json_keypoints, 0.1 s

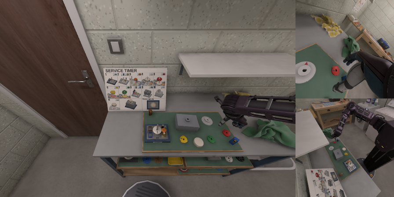R 501 -331 112, 0 1 -100, 30 -95 -1, 67, tips 13 0 105, 20 79 105, 5 79 105, -8 34 55, -18 33 50. Base. Camera 130 16 575, 70 17 -70, 23 -97 0
{"arm": {"points": [501.2, -332.6, 232.4, 487.9, -289.8, 113.0, 514.0, -372.4, 111.9], "thumb": [12.8, -0.3, 104.8], "index": [20.0, 79.0, 105.4], "middle": [4.7, 78.9, 105.3], "ring": [-8.1, 33.8, 55.1], "little": [-18.3, 32.6, 49.6]}, "base": [0.0, 0.0, 0.000]}

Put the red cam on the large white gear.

{"arm": {"points": [510.1, -364.7, 192.7, 501.5, -321.7, 72.9, 518.7, -406.8, 72.5], "thumb": [12.9, -0.2, 104.9], "index": [20.0, 79.7, 105.4], "middle": [4.7, 79.0, 105.4], "ring": [-8.1, 33.9, 55.0], "little": [-18.1, 32.6, 49.7]}}
